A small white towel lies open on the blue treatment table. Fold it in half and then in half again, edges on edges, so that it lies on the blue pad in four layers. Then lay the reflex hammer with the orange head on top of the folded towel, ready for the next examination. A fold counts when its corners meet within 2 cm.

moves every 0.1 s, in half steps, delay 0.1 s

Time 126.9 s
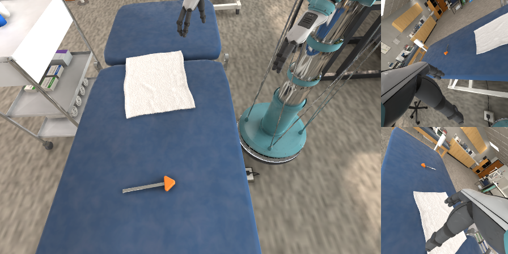C557 R500602433500600500432500426096t515488623i521606624m504606625e542523512 L575603383500600500568500574096t515512623i521394624m504394625e664554386

hold
Rm500498500
Ri498500500m500481499
Ri496500500m500456485
Ri495500500m501446462
Rm502461457
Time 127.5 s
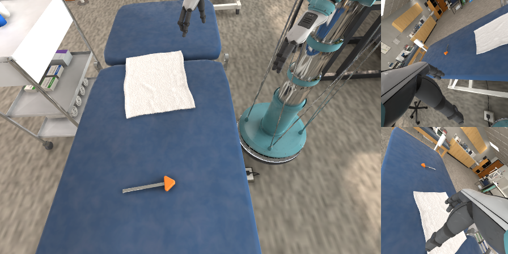C557 R500602434500600500432500426085t515488623i518605624m504571616e542523512 L575603383500600500568500574096t515512623i521394624m504394625e664554386

Ri498500500m502484470
Rm501496488
Rm500499494
Ri500499500m500500495
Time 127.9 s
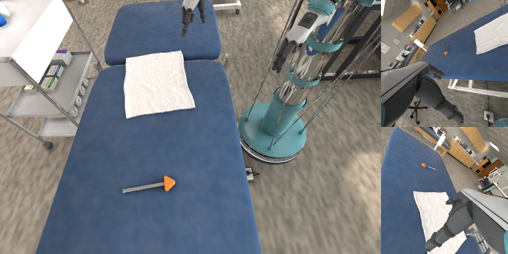C557 R500602434500600500432500426072t515488623i516605624m506544578e542523512 L575603383500600500568500574096t515512623i521394624m504394625e664554386

R491500492498502500500t500506501i500494501m500500497 L500500488
R479498482496506501500t500511501i500489501 L502500468
R465498469495510503500t500512501i500486498 L504500450
R455500457493512503500t500511499i499486492 L505500440
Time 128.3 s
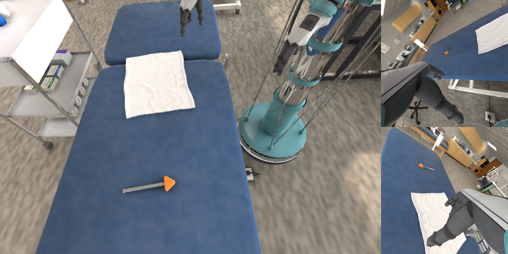C557 R497602431499600498430498428059t515496624i516595625m506544575e542525511 L576603379500600500567500574096t515512623i521394624m504394625e665554384

R445500449493514503500t500511493i500487484 L507500434
R436498441493516505500t500513485i501489486 L508500428
R431498436491514504500t500510484i501490491 L510500425
R431498436491514504500t501508489i501497497 L512500419
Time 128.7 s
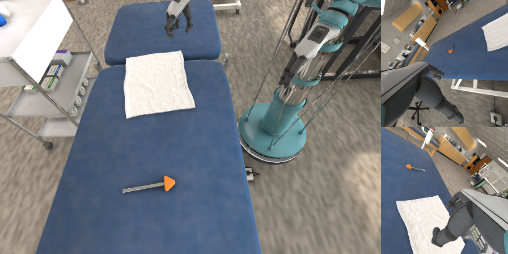C557 R484602420497600493423493436033t516513614i516577609m506544575e540532500 L577603365500600500568500574096t515512623i521394624m504394625e667554377

R429498437493514505500i500497499 L514500415e514492446
R431500436493514505500 L517500414
R429498435491514504500i500499500 L520500414
R429498435491516504500t500505499i501496499m500500498 L524500417
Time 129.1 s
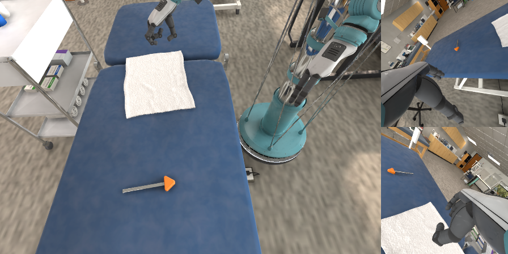C557 R470602406494599488418488445025t517518606i517573607m506544575e536537482 L580603347500600500568500574096t515512623i521394624m504394625e670553366

R434500441491516504500t500502500i500499500m500499500 L528500420
R445500447493516505500t500503500i500497500m500500499 L531500422
R455500459495512505500t501506499i501494499m500500497 L534500427
R463500469t500499500i500500501m500500501 L538500432
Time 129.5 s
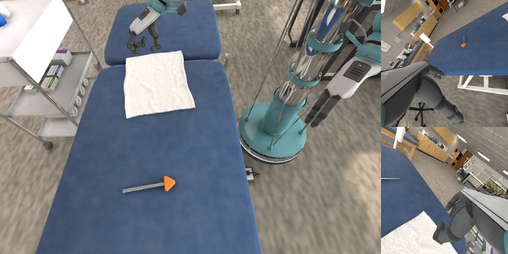C557 R456602393490598483412483455020t516522606i517570607m506544573e532536463 L586603330500600500567500574096t515512623i521394624m504394625e675550357

R475500481498502502500t500498501i499504501m500500502 L538500438e531478463
R489500492t500497501i499505501m500500502 L540500442
Rt500499500 L539500446
L538500452
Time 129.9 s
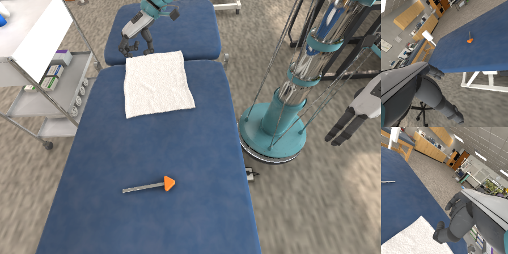C557 R452602390489598482412482456022t517521607i517572608m506544574e530533453 L595603317500600500568500574096t515512623i521394624m504394625e682546350

L537500458
L534500462
L531500467
L526500472
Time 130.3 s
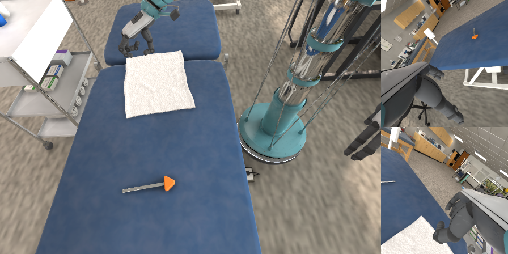C557 R452602390489598482412482456022t517521606i517573608m506544574e530533453 L602603309500600500567500574096t515512623i521394624m504394625e688542346

L518500481
L508500489
hold
hold
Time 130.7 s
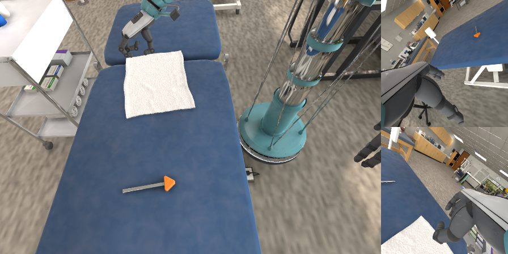C557 R452602390488598482412482456022t517521606i517573608m506544574e530533453 L605603305500600500567500574096t515512623i521394624m504394625e690540344

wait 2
L500502500
Re499508506 L500506500e500506500
L500508500e502512502
R500500500 L500510500e501514504
Re498514510 L500512500e499514504
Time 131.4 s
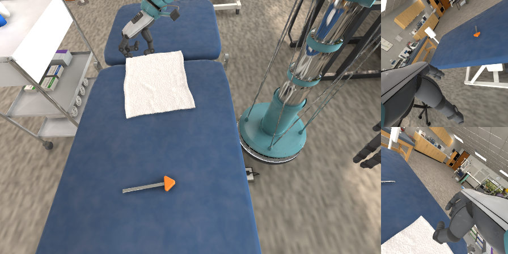C557 R452602390489598482412482456022t517521606i517573608m506544574e530534454 L605604305500600500567500574096t515512623i521394624m504394625e690541344

R500498500e500516512 L500516500e499518504
Re500520512 L500518500e499520504
Re498522512 L500518500e499522504
Re497522514 L500522500e500524502
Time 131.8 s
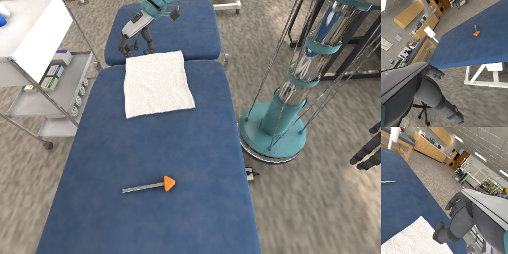C557 R452601390488598482412482456022t517521606i517573608m506544574e530537456 L605607305500600500567500574096t515512623i521394624m504394625e690545345

Re497524514 L500524500e500526502
Re497526514 L500526500e499530504
Re495528513 L500528500e499532504
Re495530515 L500530500e500534502
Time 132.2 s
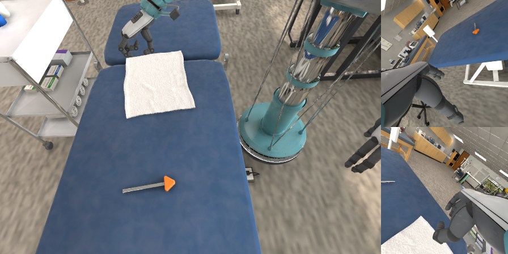C557 R452601390488598482412482456022t517521606i517573608m506544574e529543459 L605612305500600500567500574096t515512623i521394624m504394625e690551346

Re493530515 L500532500e500536502
Re493532513 L500534500e500538502
Re493532513 L500536500e499540504
Re491534513 L500538502e499540504
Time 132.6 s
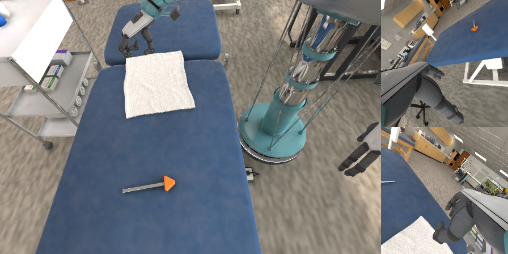C557 R452601390488598482412482456022t517521606i517573608m506544574e528549462 L605619305500600500567500574096t515512623i521394624m504394625e690558346

R500498500e491534513 L500540502e500542502
Re490534512 L500540500e500544502
Re490534510 L500542498e500544502
Re490534508 L500544500e500544502
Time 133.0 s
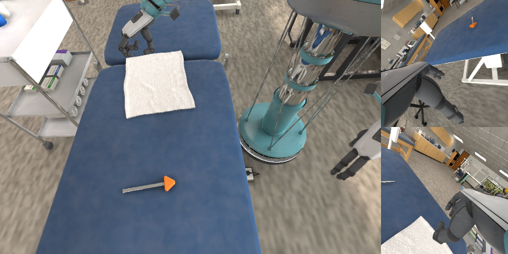C557 R452601390488598482412482456022t517521606i517573608m506544574e526556465 L605627305500600500567500574096t515512623i521394624m504394625e690567347

Re488534508 L500546500e500544502
Re488534508 L500546500e499546504
Re487534506 L500546500e497546504
Re487532506 L500548500e497546504
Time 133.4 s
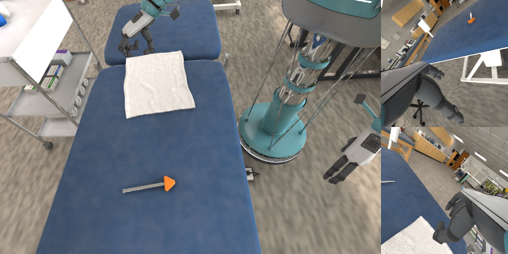C557 R452601390488598482412481456022t517521606i517573608m506544574e524564467 L605637305500600500567500574096t515512623i521394624m504394625e690577348

Re487532504 L500548500e497546504
Re487532504 L500544500e500544502
Re487532504 L500542500e500544500
Re485532501 L500544500e500544500
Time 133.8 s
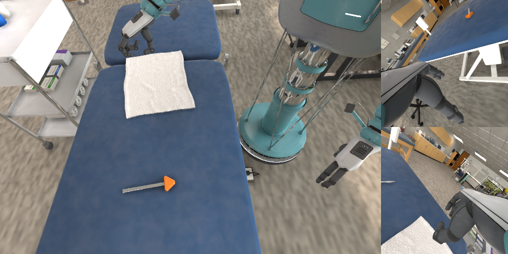C557 R452601390488598482412482456022t517521606i517573608m506544574e521570468 L605647305500600500568500574096t515512623i521394624m504394625e689586348

Re485532501 L500542500e500544502
Re485530501 L500542500e500544502
Re486530499 L500542500e500544500
Re484530499 L500542500e500544500
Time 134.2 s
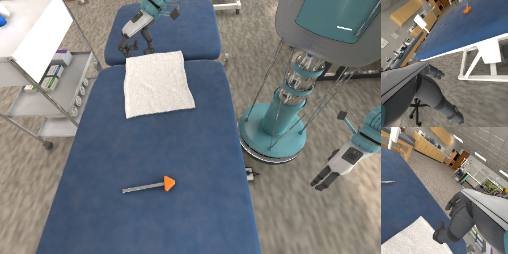C557 R452601390488598482412481456022t517521606i517573608m506544574e519577468 L605656305500600500567500574096t515512623i521394624m504394625e689595348

Re484530499 L500542500e500544502
Re484530497 L500542500e500544502
Re485530495 L500542500e500544500
Re483530495 L500542500e500544500
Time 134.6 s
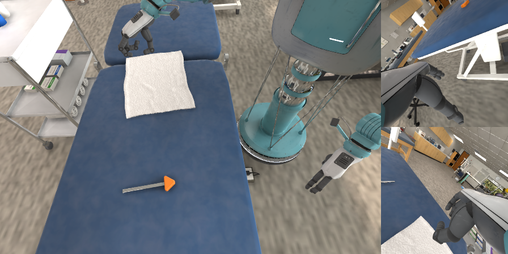C557 R452601390488598482412481456022t517521606i517573608m506544574e515584468 L605665305500600500567500574096t515512623i521394624m504394625e689605349

Re483528495 L500542500e500544500
Re483528495 L500542500e500544500
Re483528495 L500542500e500544500
Re481528492 L500544500e500544502
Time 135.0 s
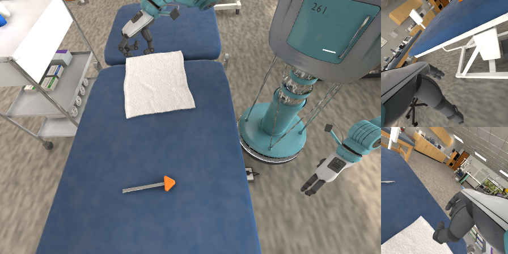C557 R452601390488598482412481456022t517521606i517573608m506544574e512590467 L605674305500600500567500574096t515512623i521394624m504394625e689614349

Re481528492 L500542500e500544502
Re481528490 L500540500e500544500
Re481528490 L500540500e500544500
Re481528490 L500538500e500544500
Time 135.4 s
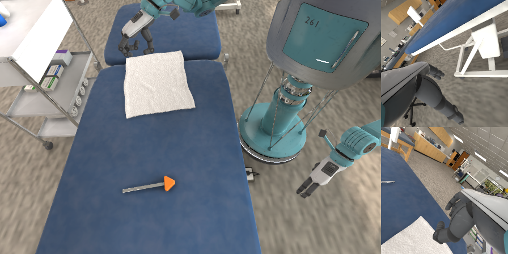C557 R452601390488598482412482456022t517521606i517573608m506544574e508596465 L605682305500600500568500574096t515512623i521394624m504394625e689623349

Re480526488 L500536500e500542500
R500502500e480526488 L502536500e500542498
Re482522488 L500534500e500536500
Re486520489 L500530500e500532500
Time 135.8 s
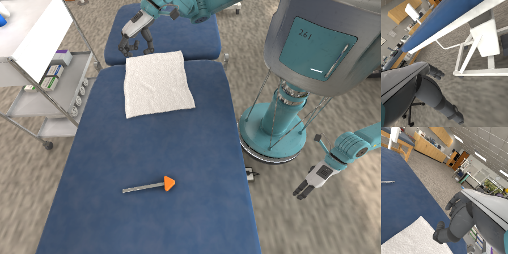C557 R452601390488598482412482456022t517521606i517573608m506544574e504601463 L605690305500600500568500574096t515512623i521394624m504394625e690632349

Re487516491 L500528500e498528502
Re487516491 L500528500e498528502
Re487514491 L500524500e498526502
Re489514492 L500522500e498524502
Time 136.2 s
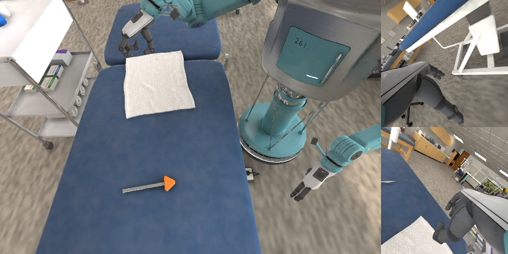C557 R452601390488598482412481456022t517521606i517573608m506544574e501605461 L605696305500600500567500574096t515512623i521394624m504394625e690639349

R500502500e491512492 L500520500e497520504
Re493510495 L500518500e497518504
Re493508495 L500516500e498516502
L500512500e498514502
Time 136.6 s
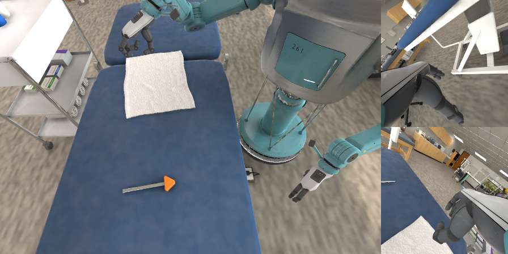C557 R452601390488598482412482456022t517521606i517573608m506544574e499608460 L605700305500600500567500574096t515512623i521394624m504394625e689643350

L500510500e497512504
L500508500e497510504
L500506500e499506504
Le499504504
